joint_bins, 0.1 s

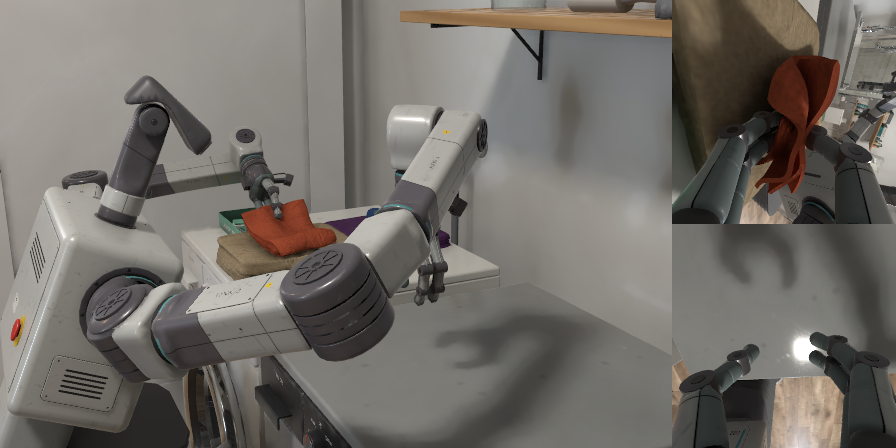R joints 146 58 -96 97 -70 109 -48, 560 -268 142, 0 0 -100, 0 -100 0, 55, tips 0 -36 145, 12 36 146, -12 36 147. L joints 101 89 -72 93 -35 88 -83, 556 371 89, 2 -82 -57, 1 -57 82, 8, tips 0 22 146, 12 -4 146, -12 -2 146. Torso joints 63. Camera -7 -1327 578, 37 89 -27, 92 -39 -2

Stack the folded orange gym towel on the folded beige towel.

128 128 128 128 128 128 128 111 128 128 128 128 128 128 128 128 128 127 129 128 126 128 130 126 0 128 128 128 128 128 128 128 128 128 128
